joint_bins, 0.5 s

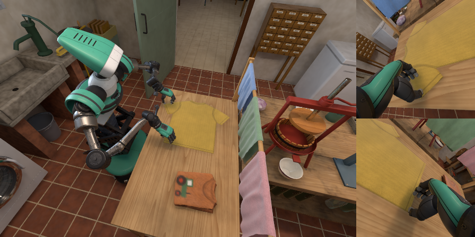R joints 70 51 -56 123 -137 88 -121, 527 -146 851, 0 0 -100, 100 0 0, 36, tips 15 21 124, 21 72 125, 4 73 125, -12 74 122, -27 79 109. L joints 66 51 -55 137 37 -109 83, 450 155 853, 0 0 -100, -94 -34 0, 37, tips 15 -21 124, 21 -72 125, 4 -73 125, -12 -74 122, -28 -79 109. Torso joints 155. Base. Camera 686 -711 1732, -11 64 -76, 97 22 5

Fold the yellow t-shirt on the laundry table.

126 128 126 127 126 126 128 96 127 122 130 128 131 128 128 129 129 128 128 128 128 128 128 125 124 124 126 120 126 135 96 128 134 130 128 125 129 128 127 129 128 128 128 128 128 128 128 128 128 128
